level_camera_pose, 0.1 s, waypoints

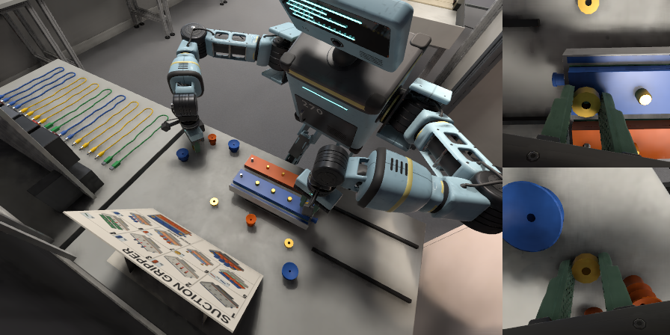R -198 713 602, -1 100 0, -52 -1 85, 26. L 188 616 299, 0 100 1, -73 0 69, 26. Base. Camera 729, 3 82 58, 100 -3 0
R450678401499600500448499585026 L547654325500600501427500569026 B500500500

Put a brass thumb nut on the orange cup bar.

R450679401499600500448499585017 L547654325501600500427500569041
